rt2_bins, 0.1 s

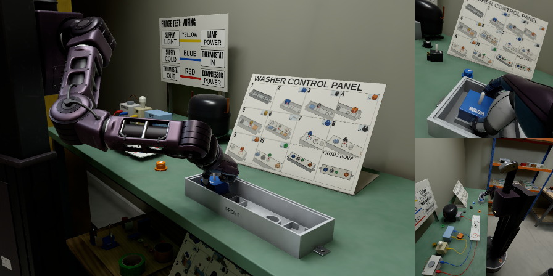R 78 -546 39, 24 33 -91, 91 -41 10, 40, tips 13 14 104, 19 67 106, 5 65 105, -9 36 47, -18 35 43. Base. Camera -641 -969 380, 82 51 -26, 53 -85 0

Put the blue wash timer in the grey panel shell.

0 128 127 126 128 128 128 176 128 128 128 128 128 128 128 128 128 128 128 128 128 128 128 128 128 128
